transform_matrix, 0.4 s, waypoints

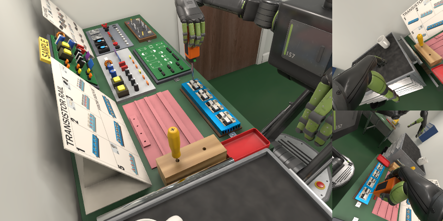R 381 -230 1031, 7 0 -100, 10 99 1, 36, tips 17 20 125, 21 70 126, 3 71 126, -13 71 122, -27 64 109. L 458 288 1124, 0 0 -100, -100 0 0, 96, tips 15 12 123, 21 -106 124, 4 -106 125, -13 -107 122, -28 -104 102. Base. Camera 814 425 1431, -30 -67 -68, -87 49 -10
right matrix: -0.992 0.103 0.067 0.381 0.103 0.995 -0.001 -0.230 -0.067 0.006 -0.998 1.031; gripper: 0.036; thumb: 0.017 0.020 0.125; index: 0.021 0.070 0.126; middle: 0.003 0.071 0.126; ring: -0.013 0.071 0.122; little: -0.027 0.064 0.109
left matrix: 0.001 -1.000 -0.002 0.458 -1.000 -0.001 -0.001 0.288 0.001 0.002 -1.000 1.124; gripper: 0.096; thumb: 0.015 0.012 0.123; index: 0.021 -0.106 0.124; middle: 0.004 -0.106 0.125; ring: -0.013 -0.107 0.122; little: -0.028 -0.104 0.102
base: 0.000 0.000 0.000

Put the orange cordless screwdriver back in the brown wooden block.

right matrix: -0.992 0.103 0.066 0.380 0.103 0.995 -0.001 -0.229 -0.066 0.006 -0.998 1.029; gripper: 0.020; thumb: 0.016 0.063 0.108; index: 0.020 0.046 0.118; middle: 0.004 0.057 0.121; ring: -0.012 0.064 0.120
